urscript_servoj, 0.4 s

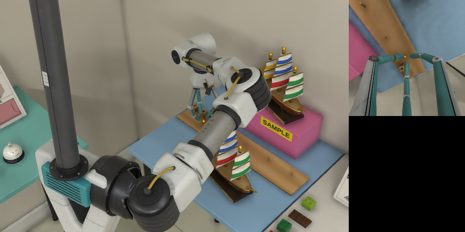R joints 111 12 -112 82 108 -75 -40, 658 19 57, -1 0 -100, -26 97 0, 23, tips 0 -18 200, 15 9 200, -16 9 199. Torso joints 280. Base. Camera -501 -653 1230, 62 43 -66, 53 -84 -4
servoj([1.9316, 0.2029, -1.9507, 1.4324, 1.8838, -1.3035, -0.6954])
rq_move(221)
set_thumb([0.000, -0.018, 0.200])
set_index([0.015, 0.009, 0.200])
set_middle([-0.016, 0.009, 0.199])
set_torso([0.280])
set_base([0.000, 0.000, 0.0000])

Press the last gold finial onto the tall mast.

servoj([1.9276, 0.2059, -1.9531, 1.4394, 1.8737, -1.2933, -0.6880])
set_middle([-0.016, 0.009, 0.200])
set_base([0.000, 0.000, 0.0002])
